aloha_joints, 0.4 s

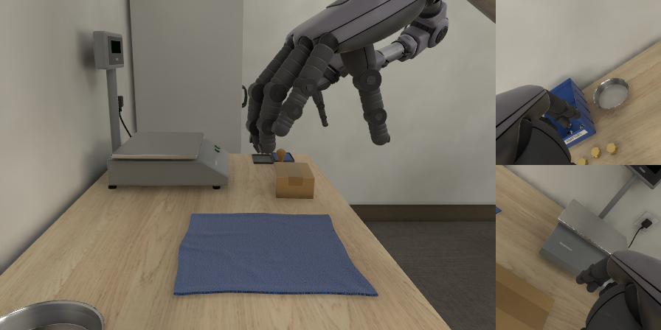R joints -52 41 132 -8 -50 58, 253 -383 182, 0 0 -100, 96 -26 0, 96, tips 15 -12 123, 26 105 124, 5 106 125, -16 106 122, -40 102 103. L joints 8 24 118 21 -88 11, 497 362 298, 0 0 -100, -100 0 0, 96, tips 15 12 123, 26 -105 124, 5 -106 125, -16 -106 122, -40 -102 103. Torso joints 718. Base. Camera 634 702 367, -19 -94 -27, -98 19 2
[0.148, 0.425, 2.068, 0.372, -1.532, 0.199, 1.00, 0.015, 0.012, 0.123, 0.026, -0.105, 0.124, 0.005, -0.106, 0.125, -0.016, -0.106, 0.122, -0.040, -0.102, 0.103, -0.910, 0.707, 2.305, -0.134, -0.865, 1.012, 1.00, 0.015, -0.012, 0.123, 0.026, 0.105, 0.124, 0.005, 0.106, 0.125, -0.016, 0.106, 0.122, -0.040, 0.102, 0.103, 0.718, 0.000, 0.000, 0.000]

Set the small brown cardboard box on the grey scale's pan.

[0.146, 0.419, 2.070, 0.367, -1.535, 0.197, 1.00, 0.015, 0.012, 0.123, 0.026, -0.105, 0.124, 0.005, -0.106, 0.125, -0.016, -0.106, 0.122, -0.040, -0.102, 0.103, -0.922, 0.727, 2.303, -0.143, -0.858, 1.039, 1.00, 0.015, -0.012, 0.123, 0.026, 0.105, 0.124, 0.005, 0.106, 0.125, -0.016, 0.106, 0.122, -0.040, 0.102, 0.103, 0.718, 0.036, 0.057, 0.033]
